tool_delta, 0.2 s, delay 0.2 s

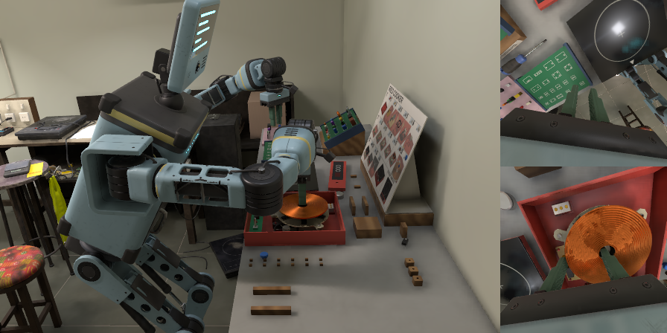R 116 593 1131, -1 100 0, -8 0 -100, 63. L 65 477 1530, 0 100 0, -76 0 -64, 21. Base. Camera 673, -3 39 92, 100 7 0

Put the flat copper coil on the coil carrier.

R502495501499501500490 L500500500
